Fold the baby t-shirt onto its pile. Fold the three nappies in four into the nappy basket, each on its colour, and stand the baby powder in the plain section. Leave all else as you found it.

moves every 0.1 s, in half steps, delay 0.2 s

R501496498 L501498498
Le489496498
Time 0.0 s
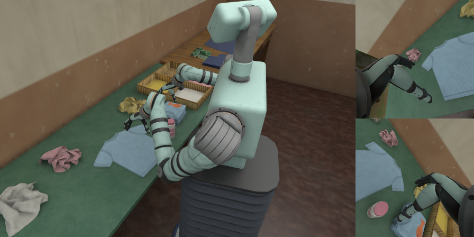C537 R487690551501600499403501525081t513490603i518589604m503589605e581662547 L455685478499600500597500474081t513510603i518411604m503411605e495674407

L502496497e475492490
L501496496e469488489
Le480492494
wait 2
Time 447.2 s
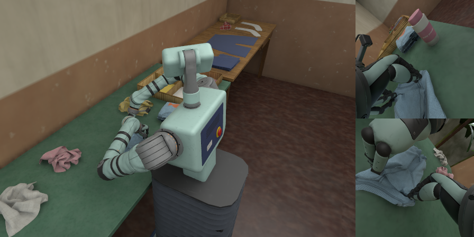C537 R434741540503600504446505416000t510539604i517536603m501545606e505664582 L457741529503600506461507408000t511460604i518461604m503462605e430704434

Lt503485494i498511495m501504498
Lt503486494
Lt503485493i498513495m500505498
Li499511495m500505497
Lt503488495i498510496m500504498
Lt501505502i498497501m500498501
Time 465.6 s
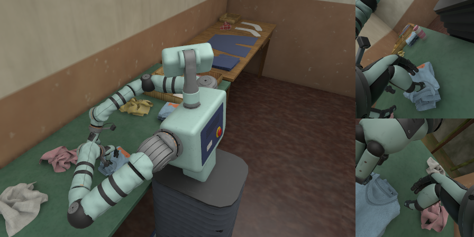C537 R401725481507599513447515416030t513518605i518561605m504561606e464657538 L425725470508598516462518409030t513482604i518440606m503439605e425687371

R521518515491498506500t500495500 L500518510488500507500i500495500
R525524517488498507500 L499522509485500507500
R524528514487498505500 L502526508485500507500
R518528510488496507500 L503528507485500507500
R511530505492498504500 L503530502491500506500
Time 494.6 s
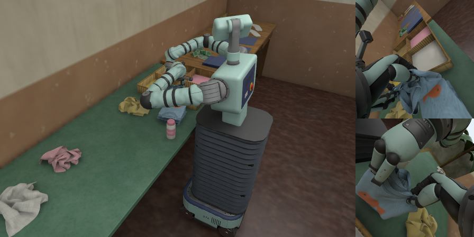C537 R487704611501600501472501404000t512526605i518538604m503538605e550651675 L509704606500600501484501401001t509462605i517450606m503446604e466673521

L501496498
hold
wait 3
R498496489500498500500 L499496494500496500500
R494496481500494500500 L496496488500494500500
R493496476500492500500 L494496484500492500500
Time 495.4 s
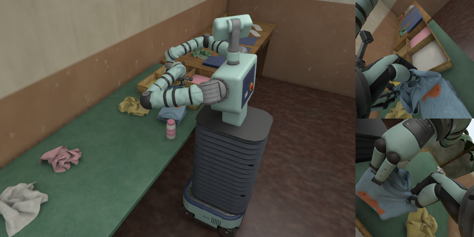C537 R487704611501600501472501404000t512526605i518538604m503538605e550651675 L509704606500600501484501401001t509462605i517450606m503446604e466673520

R492496473499490502500 L492496483500490500500
R494500474499492502500 L496498481500490500500
R497504476500494500500 L498504482500492500500
R497512479 L498512482
R496520481 L497518479
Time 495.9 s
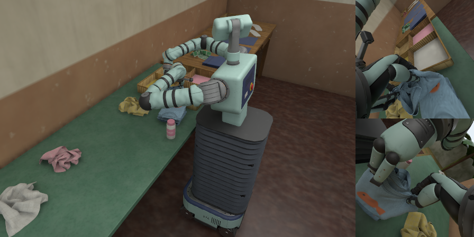C537 R485704605500600500478500402000t512526605i518538604m503538605e546653672 L507704602500600501492501400001t509462605i517450606m503446604e465672517

R496520478e483508486 L497518479
R494514477 L496516478
R494512477 L494514477
R496514478 L495514475e506518470
R497516476 L499516477e508520471
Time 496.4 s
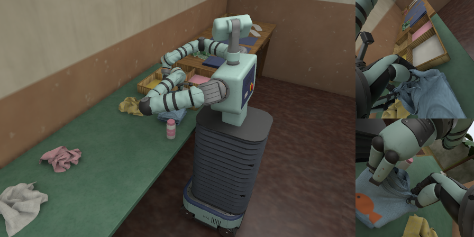C537 R483709599501600500480500402000t512526605i518538604m503538605e541655668 L506709596500600501494501400001t509462605i517450606m503446604e465675510

R499516477 L497518479
R497518479 L497518479
R498518482 L496518481
R499514484 L497516483
R501508488 L500510490
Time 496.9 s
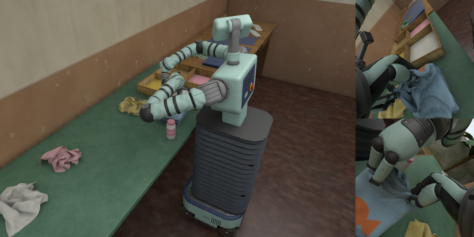C537 R482714593501600500480500402000t512526605i518538604m503538605e538658664 L504714590500600501494501400001t509462605i517450606m503446604e467680502

R502502494 L501504496
hold
hold
hold
R503498499
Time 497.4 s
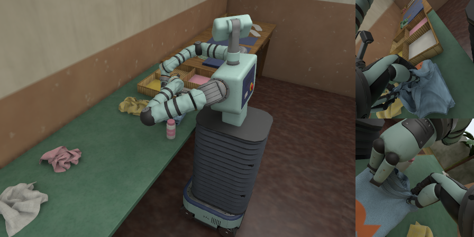C537 R481717590501600500480500402000t512526605i518538604m503538605e536660662 L503717588500600501494501400001t509462605i517450606m503446604e468681499

hold
R504498501
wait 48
R501502496 L503502495
R498506489 L503506492
R497510486 L501512488
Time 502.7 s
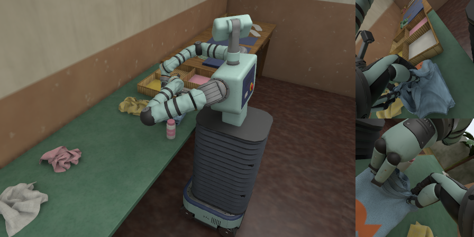C537 R481717591501600500480500402000t512526605i518538604m503538605e536660663 L503717588500600501494501400001t509462605i517450606m503446604e468681499

R499512484 L499516484
R499516484 L501516484
R499516484 L500516486499502502500
R500516486 L499518487
R501518488 L499518487
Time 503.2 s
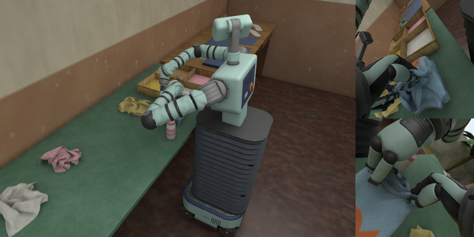C537 R480722587501600500480500402000t512526605i518538604m503538605e534662660 L503721584500600501493501400001t509462605i517450606m503446604e470684494

R501520488 L499520487
R499518487 L501520488
R500518490 L502520489
R502520494 L500520493
R502520497 L501522496
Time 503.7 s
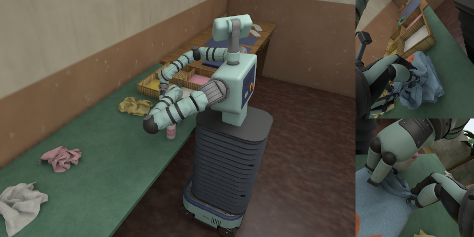C537 R480727583501600500480500402000t512526605i518538604m503538605e533666656 L502727581500600500493500400001t509462605i517450606m503446604e472686489

R501520498 L501520498
R502518501 L503516499
R502512501 L502514501
R501510503502500501500
L500512500t508468484
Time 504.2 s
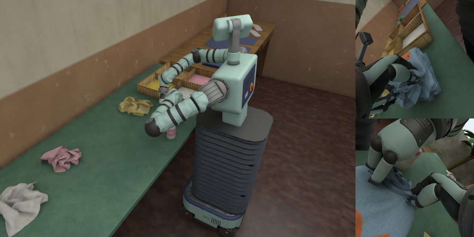C537 R480732582501600500480500402000t512526605i518538604m503539605e533670655 L502732580499600501493501400001t508462605i517451606m503446604e474689487

hold
R502508504
hold
hold
hold
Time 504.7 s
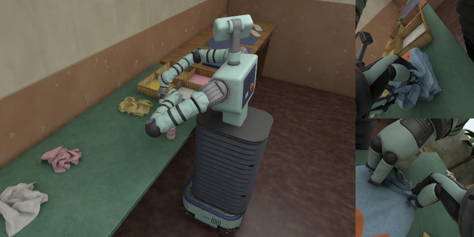C537 R479732582500600501480501402000t512527605i518538604m503539605e532670654 L502732580499600501493501400001t508463605i517452606m503447603e474689487

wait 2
R502506504t504530487i497483490m502491494 L502508501t509469485i499520491m501505499
R504502505t503518493i499495497m501501498 L501504503t507484493i500509495m501500500
R504500505t501498499i500515501m500515500 L502502504t505509500i500492499m501492501
R502498504t501486500i501524501m500525500 L503500502t504521500i499484500m500488502
R502494501t501483500i500525500m501523500 L504496501t505522499i500481500m500487502
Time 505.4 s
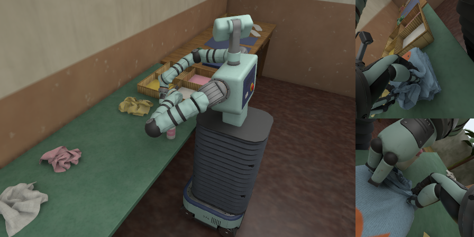C537 R480732582500600501480501402000t512527605i518539604m503540605e532670655 L502732580499600501493501400001t508463605i519453606m503447604e474689487

R503492499t500482500i499519499m501516500 L504492501t503524498i500482500m500487502
Rt500486500i499508500m501506500 Lt501511499i500486500m500489502
R503494502i499502500 L503494502t500504500i500491500m500492502
Rt500494500i500499501 Li500497500m500496501
R504494501t500498500 L502496501t500491500i500507500m500503500
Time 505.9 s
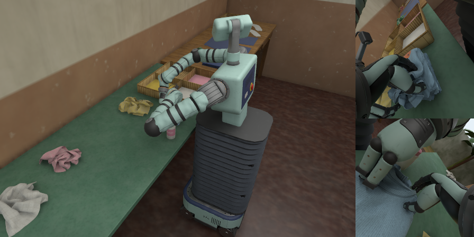C537 R479732582500600501480501402042t513511604i518567605m504566605e532669655 L502731580499600500493500400043t514488604i518432605m504434605e474689488

R503490499 L502492501t501481497i500516499m500508498
R502486501t500502500 L503486499t502474493i500521497m500511497
R502484501t500505500 L503484499t501482495i500515498m500510498
R503484499t500506501 L503482499t500494499i500506499
R504478498 L503478499t499503502i500500501m500503501
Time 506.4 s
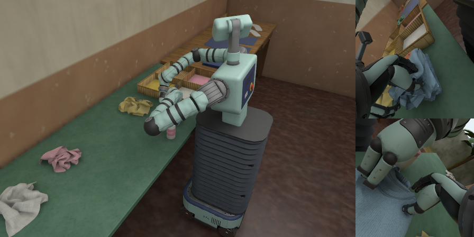C537 R479730583500600501480501402046t513507604i518566606m504566605e532668655 L502730580500600500493500400021t514473602i518442604m504438604e473688488

R504472498t500503500e497480501 L503474499t499505503i500499501
R503470499e497478501 L503472499t499505502i500499501m500501501
R503470499 L503470499t499504502m500501501
R503472499 L503470499t499503501
R500472500 L502470501t500503501i500499500
